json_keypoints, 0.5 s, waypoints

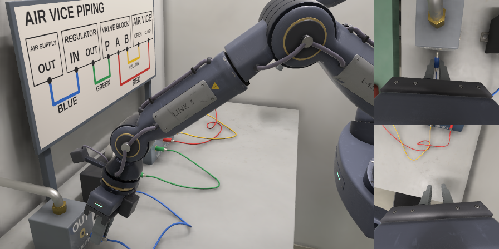R 374 -392 219, 37 12 -92, 30 -95 0, 24. L 638 417 48, 32 15 -94, 1 -99 -15, 11. Base. Camera 315 859 515, 28 -87 -40, -95 -31 1
{"right": {"points": [329.6, -406.5, 329.7, 367.4, -371.3, 219.2, 380.8, -413.6, 219.2]}, "left": {"points": [599.3, 400.0, 160.0, 638.2, 402.0, 45.4, 637.9, 433.0, 50.1]}, "base": [0.0, 0.0, 0.000]}

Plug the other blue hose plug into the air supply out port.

{"right": {"points": [329.2, -406.7, 329.8, 367.0, -371.5, 219.3, 380.4, -413.7, 219.3]}, "left": {"points": [621.9, 400.0, 161.3, 660.9, 407.4, 47.6, 660.8, 427.6, 50.7]}}
